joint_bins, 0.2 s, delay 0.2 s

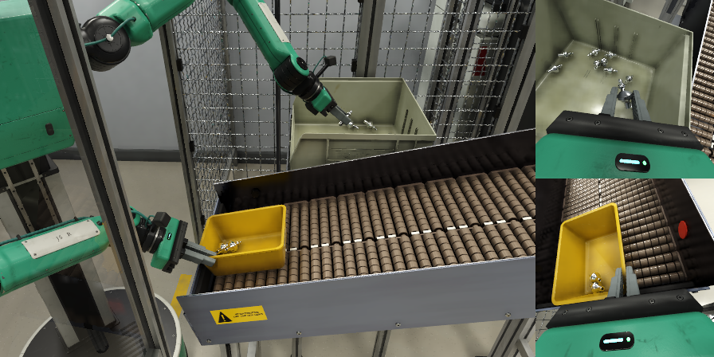R joints 66 1 -113 98 -2 -51 -83, 462 245 915, 53 67 -52, 72 -68 -14, 7. L joints 24 113 -62 112 -149 42 108, 395 771 1070, 42 62 -67, 83 -56 0, 27. Torso joints 755. Camera 1041 -60 1568, -63 53 -56, 65 76 -2

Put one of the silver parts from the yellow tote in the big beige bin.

128 128 128 128 128 128 128 0 126 111 123 107 127 122 128 1 128
